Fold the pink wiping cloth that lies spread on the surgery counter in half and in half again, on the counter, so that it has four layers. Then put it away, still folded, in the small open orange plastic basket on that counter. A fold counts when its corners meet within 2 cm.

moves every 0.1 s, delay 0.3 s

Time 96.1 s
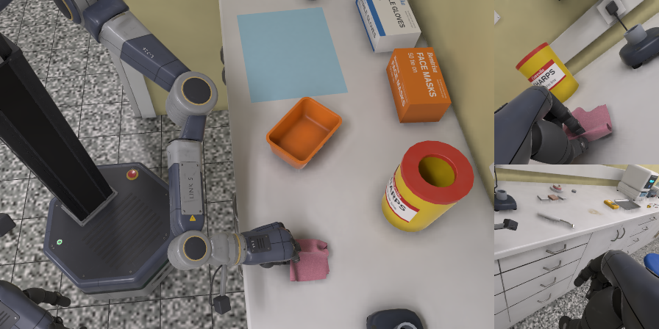C561 R431680280532593516564492423028t515517624i515577625m507544575r490540566l478539559e320645282 L527717314547588509414548484000t515463624i517449625m507455563r490457556l478458551e475671384

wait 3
Lt502488496i502510496m500500501r500500501
Lt501495498i500501499m500501505r500500503l500500502
Lt501504500i499491500m500501509r500502508l501502504
Lt500507500i498488500m500499507r500501506l501503507
Lt500508501i498488500m500499504
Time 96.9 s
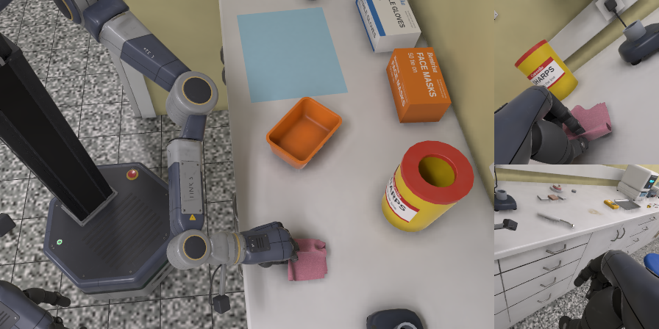C561 R431680280532593516564492423028t515517624i515577625m507544575r490540566l478539559e320645282 L526717315546588509413547484000t515463624i517449625m507455563r490458556l478458551e475671384

Lt500505500i499493500m500500502r500500502l500501504
Lt500501500i500498500r500500502
Lm499500501
Lm499500501r500500502
Lr500501501
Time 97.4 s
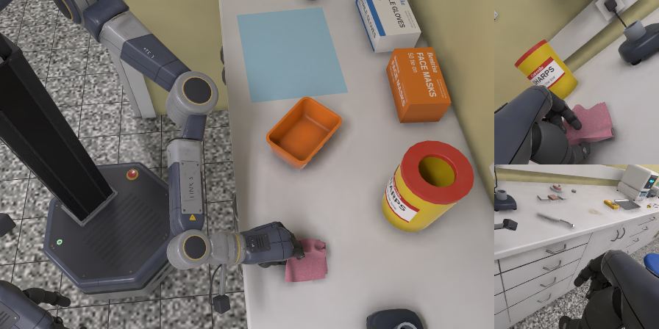C561 R431680280532593516564492423028t515517624i515577625m507544575r490540566l478539559e320645282 L526717315546588509413547484009t515470624i515436625m507456572r490459564l479461559e475671384

Lm500501501r500501501
hold
Lm500501501
L498499501t500509500i499492500
L495498501499500502500t500511500i499490500
L492495500499500504500
L490491500499500506500t500508500i500496500
L493485500498500509500t500504500
L499479501498500512500t500501500
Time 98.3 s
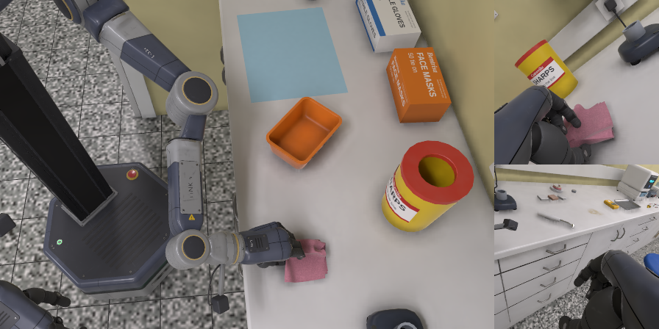C561 R431680280532593516564492423028t515517624i515577625m507544575r490540566l478539559e320645282 L525717314545589508412546484016t515475624i515430625m506457574r490460566l479461559e475671384

L505477503497500514500t500499500
L511480504497501515500
L516486504498503516500
L522491504498507516500
L523495504498509513500
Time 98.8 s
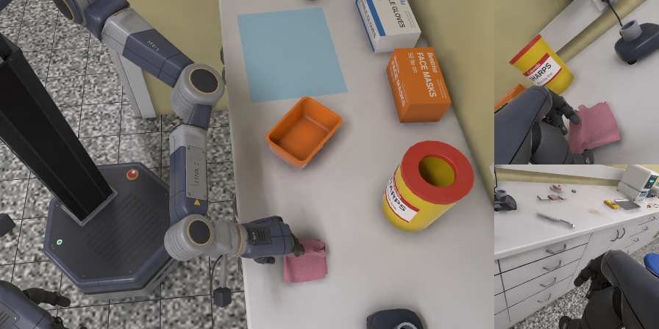C561 R431680280532593516564492423028t515517624i515577625m507544575r490540566l478539559e320645282 L522709314528596505406528483025t515482624i515426625m506457574r490460566l479461559e479667386

L521497504498508509500
L514498503499505506500
L506499502
L501499501499501500500
hold
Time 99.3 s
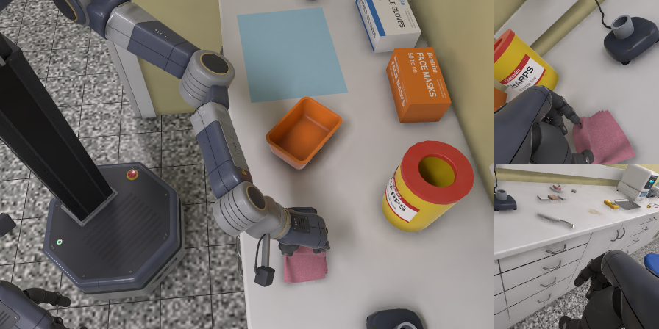C561 R432680280532593516564492423028t515517624i515577625m507544575r490540566l478539559e320645282 L532705315502600500400502494024t515481624i515426625m506457574r490460566l479461559e483662390

hold
L499506501500499500500
L499513500
L500519499501499500500e495502494
L500522499501498499500e494502493
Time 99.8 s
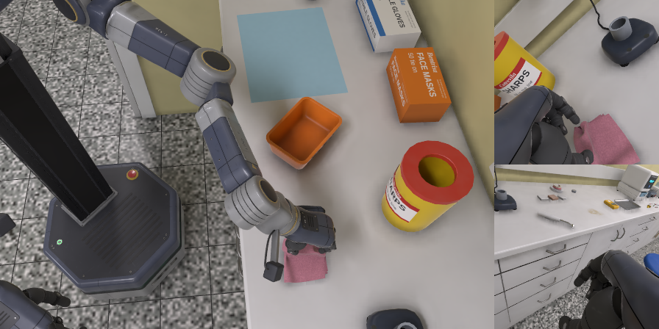C561 R431680280532593516564492423028t515517624i515577625m507544575r490540566l478539559e320645282 L534705315500600499400500496024t515481624i515426625m506457574r490460566l479461559e484662390

L500522500
L499521501
L499516501
L500510501
hold
